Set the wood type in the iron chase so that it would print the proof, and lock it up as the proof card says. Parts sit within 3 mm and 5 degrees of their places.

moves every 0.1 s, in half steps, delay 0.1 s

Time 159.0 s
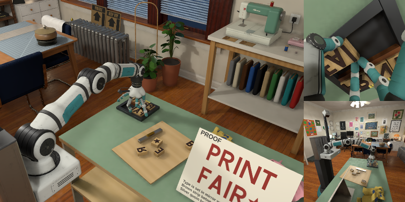C534 R480750611496600498563504577036t500453647i612464629m508513649r492513648l389464630e436657526

Rt500489500m504505500r496505500
Rt500484499
Rt500481499m504505500r496505500
Rt500488499m504506501r497505500
Rt500504500m503505500r496505500
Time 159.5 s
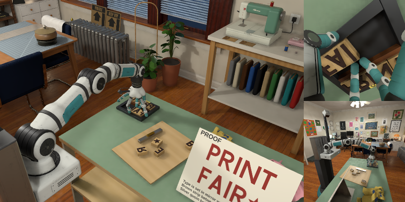C534 R480750611496600498563504577054t500436646i612464629m512517648r489517648l389464630e436657526

Rt500510500m503504499
Rt500511500r497503499
Rt500506500r498501499
Rm501500499
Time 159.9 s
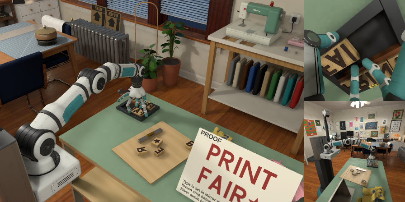C534 R480750611496600498563504577055t500445646i612464629m515521648r485521647l389464630e436657526

hold
hold
R499484494
R497468492
R497456494
